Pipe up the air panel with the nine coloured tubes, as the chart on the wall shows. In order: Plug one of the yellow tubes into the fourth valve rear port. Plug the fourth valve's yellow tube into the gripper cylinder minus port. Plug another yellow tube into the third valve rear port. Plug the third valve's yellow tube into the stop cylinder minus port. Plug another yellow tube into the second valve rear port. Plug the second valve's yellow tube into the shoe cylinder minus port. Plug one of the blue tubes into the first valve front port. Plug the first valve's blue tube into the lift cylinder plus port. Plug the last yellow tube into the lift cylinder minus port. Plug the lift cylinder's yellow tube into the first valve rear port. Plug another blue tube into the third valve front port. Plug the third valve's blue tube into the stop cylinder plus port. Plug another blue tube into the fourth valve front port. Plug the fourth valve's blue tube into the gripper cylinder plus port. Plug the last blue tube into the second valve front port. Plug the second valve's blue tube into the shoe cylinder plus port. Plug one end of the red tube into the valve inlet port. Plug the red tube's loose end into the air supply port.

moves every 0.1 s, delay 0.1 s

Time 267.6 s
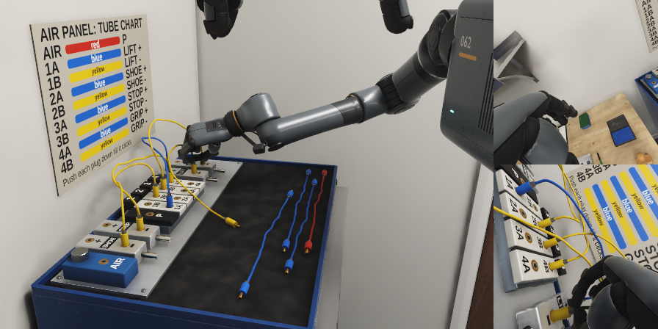C521 R465597516456581539412469464000t514539606i524552608m506544563r487542557e594557527 L510503329500600500600500498096t517513622i529394623m506393625r482393621e610484292

R501498501
hold
Ri499489493
L501500500
R500500501t504506497i500494496m500499503r500499503
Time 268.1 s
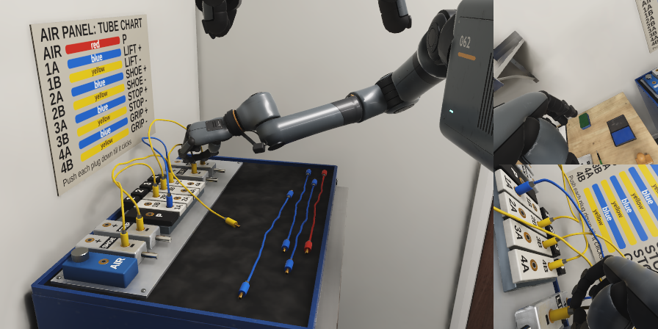C521 R465597517456581539412470464000t514539606i524551608m506545563r486543556e594557527 L509503329500600500600500498096t517513622i529394623m506393625r482393621e610484292

R501500500t503498500i500504499m500498507r500497506
R503499497t503492502i501510501m500500508r500499507
R506495493t503491502i501511501m500499509r500499508
R508490490498499498500t502492501i501509501m500501508e502488507
R508484488496499497500t500497500i500504500m500500505e500479512
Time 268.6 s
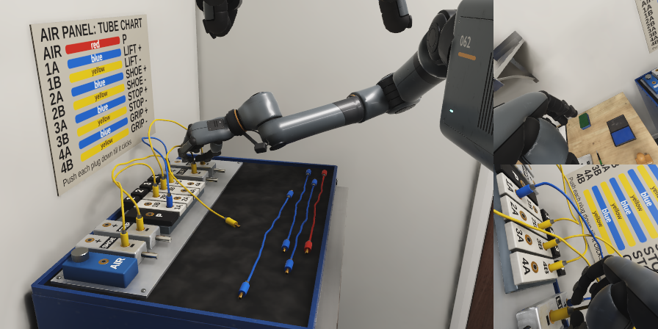C521 R466596515456581539412470465002t517533608i525559609m506544572r487541563e595557527 L510503329500600500600500498096t517513622i529394623m506393625r482393621e610484292

R511478483494499494500i500501500m500500501e499471515
R515474477491498491500t500501500i500499500e497466515
R517482469487496487500t500501500
R517495462484496484500m500500499
R517502459483496482500
